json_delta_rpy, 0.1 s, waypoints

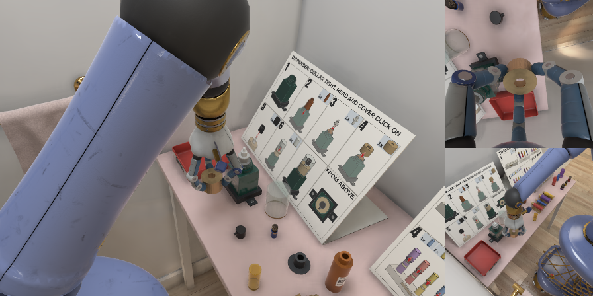R 376 297 118, 0 0 -100, -80 60 0, 41, tips 0 -27 145, 26 14 146, -24 14 145. Base. Camera 223 -201 641, 26 72 -64, 94 -34 -1

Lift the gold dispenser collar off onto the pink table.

{"arm": {"position": {"x": -0.4, "y": -1.1, "z": -57.9}, "rotation": {"roll": -0.1, "pitch": 0.0, "yaw": 1.4}, "grip": 0.18, "thumb": {"thumb_x": 0.0, "thumb_y": 23.3, "thumb_z": -11.8}, "index": {"index_x": -34.6, "index_y": -16.6, "index_z": -21.0}, "middle": {"middle_x": 31.4, "middle_y": -15.7, "middle_z": -19.0}}, "base": {"forward": 0.2, "left": 0.4, "turn_left": 0.0}}
